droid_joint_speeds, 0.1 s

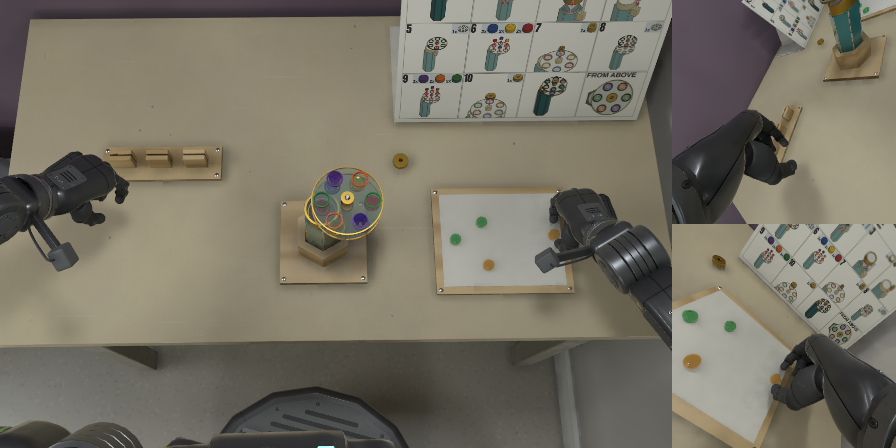R joints 101 61 -111 100 -108 39 -153, 548 -282 32, 0 -1 -100, 93 37 -1, 14, tips 15 27 124, 15 68 125, 7 43 74, -10 41 66, -21 39 59. L joints 112 100 -101 124 91 -59 -2, 379 385 130, 0 1 -100, -90 44 1, 13, tips 15 -27 125, 15 -67 125, 7 -44 74, -10 -40 66, -21 -39 60. Torso joints 217. Base. Camera 139 -16 1091, 30 7 -95, 25 -97 1

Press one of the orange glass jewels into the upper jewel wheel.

[-0.02, 0.01, 0.00, 0.01, -0.03, -0.02, 0.02, 0.85, 0.000, 0.000, 0.000, 0.000, 0.000, 0.000, 0.000, 0.000, 0.000, 0.000, 0.000, 0.000, 0.000, 0.000, 0.000, 0.00, 0.00, 0.00, 0.00, 0.00, 0.00, 0.00, 0.87, 0.000, 0.000, 0.000, 0.000, 0.000, 0.000, 0.000, 0.000, 0.000, 0.000, 0.000, 0.000, 0.000, 0.000, 0.000, 0.000, 0.000, 0.000, 0.00]
